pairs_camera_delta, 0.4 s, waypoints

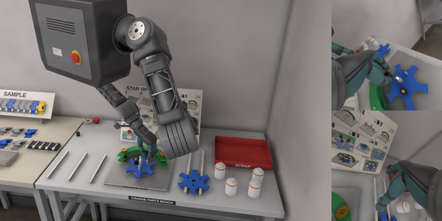R 92 115 1297, 1 88 48, 63 -38 68, 96, tips 15 -9 124, 23 103 125, 6 104 125, -10 40 66. L -85 200 1279, 0 88 47, -88 -23 42, 10, tips 15 -34 124, 24 -58 126, 6 -59 125, -10 -42 56. Base. Camera 860, 0 -88 -48

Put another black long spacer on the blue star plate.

R: position x=+0 y=+1 z=+1 thumb thumb_x=+0 thumb_y=+0 thumb_z=+0 index index_x=+0 index_y=+0 index_z=+0 middle middle_x=+0 middle_y=+1 middle_z=+0 ring ring_x=+0 ring_y=+0 ring_z=-1 | L: position x=+0 y=+2 z=+1 rotation rx=-0.5 ry=+0.5 rz=-0.9 grip=-10 thumb thumb_x=+2 thumb_y=-12 thumb_z=-3 index index_x=-1 index_y=+6 index_z=-2 middle middle_x=+0 middle_y=+6 middle_z=-3 ring ring_x=+0 ring_y=+0 ring_z=+0 | base forward=+0 left=+0 turn_left=+0.0
